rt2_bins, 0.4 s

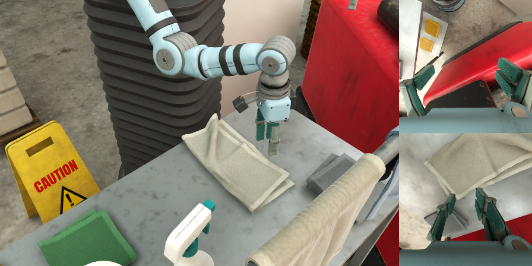R 467 -298 114, 6 2 -100, -57 82 -2, 43. L 552 212 263, 0 0 -100, 0 100 0, 120. Camera 569 -896 714, -31 65 -70, 91 42 -1

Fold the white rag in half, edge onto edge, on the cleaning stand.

0 155 115 129 127 138 229 164 128 128 128 128 128 128 0
